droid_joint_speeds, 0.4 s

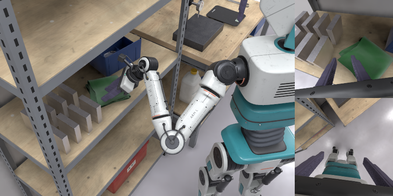R joints 148 8 -99 83 -33 98 -106, 305 14 1287, 0 0 -100, 0 -100 0, 128. L joints -45 39 73 134 36 -99 50, 204 661 1026, 23 63 -74, 94 -34 0, 47. Torso joints 401. Camera -709 681 1949, 68 -15 -72, -18 -98 3

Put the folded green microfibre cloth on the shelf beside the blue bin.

[0.00, 0.00, 0.00, 0.00, 0.00, 0.00, 0.00, 0.00, 0.00, 0.01, 0.00, 0.00, 0.00, -0.01, 0.00, 0.65, 0.000]
